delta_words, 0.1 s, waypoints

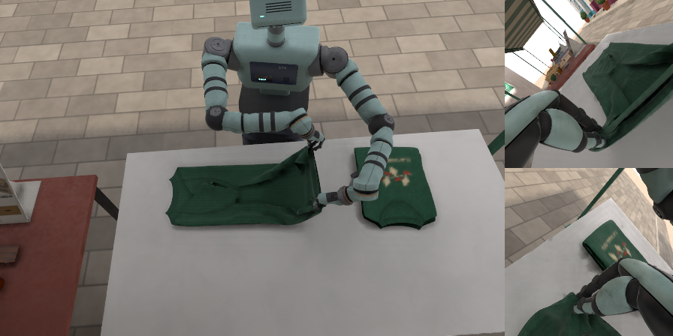R 195 1142 749, -15 99 0, 99 15 2, 0, tips 14 32 106, 19 44 106, 1 43 106. L 202 1142 490, -16 99 0, 99 16 2, 1, tips 14 -30 106, 19 -43 106, 5 -43 107. Base. Camera 1284, -3 87 50, 100 4 0

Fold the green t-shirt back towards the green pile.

R left 1 tipaway 0 open 1t501529488i497482492m503492495 L near 1 close 1t502471488i497518492m500510495 B500499500
